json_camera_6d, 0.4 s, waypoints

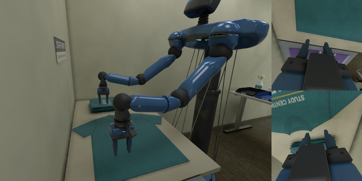R -272 100 1184, -3 96 27, -94 7 -33, 50. L -60 263 615, -3 96 27, 94 -7 34, 50. Base. Camera 571, 3 -96 -27
{"right": {"position": [-0.272, 0.100, 1.184], "rotation": [0.337, 0.261, -0.905, -0.941, 0.066, -0.332], "gripper": 0.050}, "left": {"position": [-0.060, 0.263, 0.615], "rotation": [-0.342, -0.261, 0.903, 0.939, -0.068, 0.336], "gripper": 0.050}, "base": [0.000, 0.000, 0.000]}

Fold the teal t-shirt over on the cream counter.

{"right": {"position": [-0.282, 0.197, 1.215], "rotation": [0.337, 0.261, -0.905, -0.941, 0.066, -0.332], "gripper": 0.050}, "left": {"position": [-0.065, 0.362, 0.640], "rotation": [-0.334, -0.270, 0.903, 0.942, -0.067, 0.328], "gripper": 0.050}, "base": [0.000, 0.000, 0.001]}
